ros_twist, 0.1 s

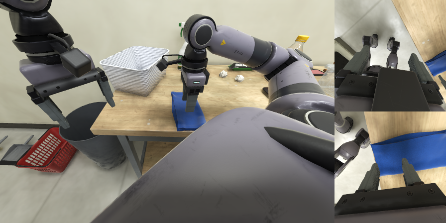R 304 -330 93, 0 -1 -100, 78 -63 1, 52. L 399 -60 162, 0 0 -100, 0 -100 0, 94. Camera 119 -56 351, 53 -50 -68, -68 -73 0

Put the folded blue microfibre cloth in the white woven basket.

right_twist: {linear: {x: -0.019, y: 0.016, z: -0.168}, angular: {x: 0.39, y: -0.31, z: -0.01}}
right_gripper: {position: 0.052}
left_twist: {linear: {x: 0.000, y: 0.000, z: 0.000}, angular: {x: 0.00, y: 0.00, z: 0.00}}
left_gripper: {position: 0.094}
